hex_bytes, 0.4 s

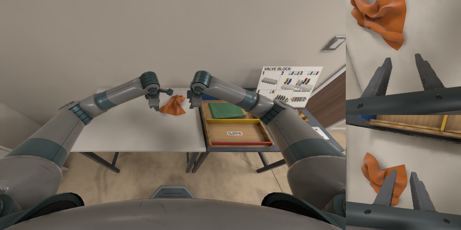R 117 536 500, -1 93 37, 2 37 -93, 30. L -96 539 496, 0 93 36, 2 36 -93, 52. Base. Head 0 52. Camera 686, 0 79 61, 100 0 0

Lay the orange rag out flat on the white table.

78278393C6E77D26FA99C8287299416EA83F979950800800800800800
